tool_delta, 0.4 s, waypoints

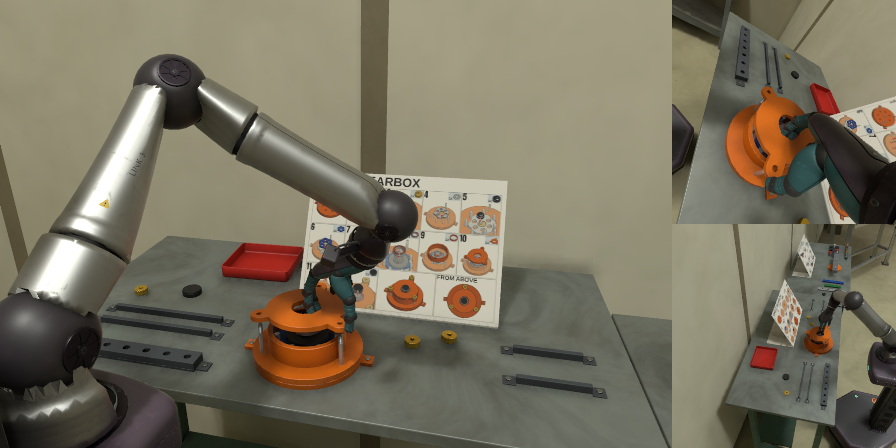R -15 477 787, 0 100 0, -72 0 69, 68, tips 16 5 125, 24 88 125, 7 89 125, -10 43 56, -22 41 51. Base. Camera 586, -1 36 93, 100 1 0

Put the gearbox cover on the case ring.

R501500502499500501485t503540493i499477498m499484498r500500500l500500500 B500500500
